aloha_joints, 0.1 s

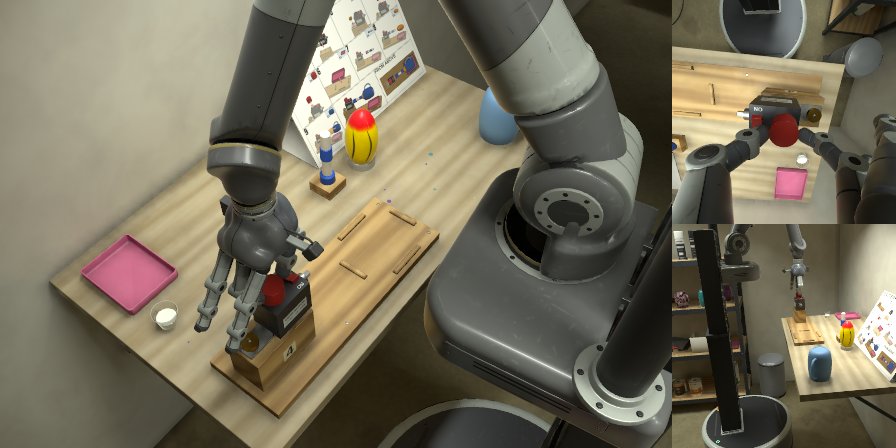R joints -9 28 11 133 -20 24 -59, 420 130 214, 0 0 -100, 8 100 0, 37, tips 0 -31 175, 30 117 163, 0 29 177, -30 116 165. Torso joints 985. Base. Camera 3 567 1056, 36 -53 -77, -85 -52 -3
[-0.160, 0.481, 0.196, 2.320, -0.357, 0.415, -1.027, 0.24, 0.000, -0.031, 0.175, 0.030, 0.117, 0.163, 0.000, 0.029, 0.177, -0.030, 0.116, 0.165, 0.985, 0.000, 0.000, 0.000]

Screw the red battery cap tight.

[-0.227, 0.477, 0.124, 2.320, -0.261, 0.407, -0.841, 0.14, 0.000, -0.026, 0.174, 0.030, 0.109, 0.169, 0.000, 0.019, 0.175, -0.030, 0.109, 0.169, 0.985, 0.000, 0.000, 0.000]
